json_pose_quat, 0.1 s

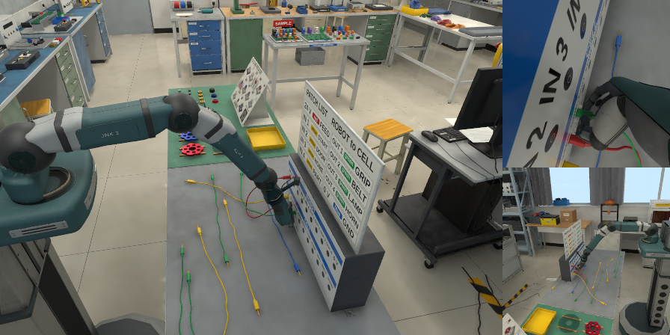R 754 63 64, 59 53 -61, -16 -66 -73, 1, tips 16 35 106, 20 57 109, 6 45 63. Base. Camera 354 -718 889, 24 78 -58, 96 -29 1
{"arm": {"position": [0.754, 0.063, 0.064], "rotation": [0.361, -0.874, 0.197, -0.259], "gripper": 0.001, "thumb": [0.016, 0.035, 0.106], "index": [0.020, 0.057, 0.109], "middle": [0.006, 0.045, 0.063]}, "base": [0.000, 0.000, 0.000]}

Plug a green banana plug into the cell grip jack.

{"arm": {"position": [0.755, 0.062, 0.066], "rotation": [0.362, -0.874, 0.196, -0.259], "gripper": 0.000, "thumb": [0.016, 0.034, 0.106], "index": [0.020, 0.058, 0.109]}}
